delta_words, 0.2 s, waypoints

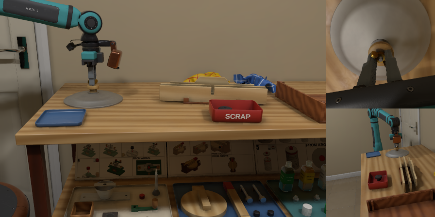R -271 266 1189, 0 100 0, 2 0 100, 17. Camera 340, 0 30 95, 100 -1 0

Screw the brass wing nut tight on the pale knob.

R down 2 cw 2 close 16
